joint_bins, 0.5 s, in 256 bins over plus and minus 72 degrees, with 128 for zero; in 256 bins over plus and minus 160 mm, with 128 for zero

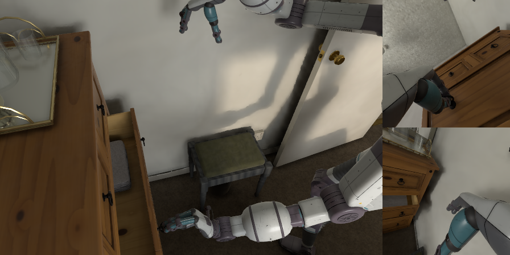R joints 89 9 -52 95 37 -111 58, 725 115 545, 0 0 -100, 100 0 0, 119, tips 21 -14 152, 30 130 154, 6 130 155. L joints 13 3 33 72 12 58 -13, 563 625 102, 70 71 5, 4 4 -100, 0, tips 21 -51 152, 29 -62 154, 7 -66 154. Torso joints 539. Camera 314 898 1063, 32 -56 -76, -87 -50 0

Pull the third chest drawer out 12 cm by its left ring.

128 128 128 128 128 128 128 255 128 128 128 128 128 128 128 128 128 128 128 128 128 128 128 128 0 125 145 134 128 115 134 128 120 131 128
